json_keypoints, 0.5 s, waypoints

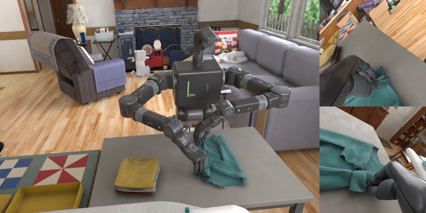R 617 -111 817, 7 8 -99, 64 76 10, 0, tips 14 44 124, 22 49 125, 3 49 126, -13 47 122, -28 49 110. L 377 -45 816, -1 -6 -100, 9 99 -6, 0, tips 16 -42 122, 21 -56 125, 5 -56 124, -12 -53 121, -28 -55 109. Base. Camera 1477 -327 1547, -90 6 -42, 8 100 -4
{"right": {"points": [608.7, -120.1, 936.4, 610.6, -118.5, 816.0, 623.4, -103.3, 818.0], "thumb": [13.9, 43.9, 124.4], "index": [21.9, 49.1, 125.3], "middle": [3.1, 49.1, 126.5], "ring": [-12.8, 46.7, 121.9], "little": [-27.9, 49.3, 109.7]}, "left": {"points": [378.1, -37.9, 936.2, 377.8, -35.1, 815.9, 376.1, -55.0, 817.0], "thumb": [15.5, -41.9, 122.3], "index": [20.8, -56.4, 124.7], "middle": [4.5, -55.5, 124.4], "ring": [-12.4, -52.8, 121.5], "little": [-27.6, -54.8, 108.9]}, "base": [0.0, 0.0, 0.000]}

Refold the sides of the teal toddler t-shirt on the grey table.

{"right": {"points": [608.2, -120.8, 935.0, 610.3, -119.0, 814.7, 623.1, -103.7, 816.8], "thumb": [16.9, 64.6, 115.8], "index": [20.0, 36.8, 120.1], "middle": [4.4, 41.9, 122.7], "ring": [-12.8, 46.6, 121.9], "little": [-27.9, 49.2, 109.7]}, "left": {"points": [377.8, -30.9, 933.6, 378.7, -10.9, 812.3, 374.1, -64.4, 815.4], "thumb": [14.6, -23.0, 124.3], "index": [20.8, -72.9, 125.5], "middle": [3.9, -71.9, 125.2], "ring": [-12.4, -70.0, 121.6], "little": [-27.1, -71.6, 108.8]}, "base": [-0.1, 0.0, 0.000]}
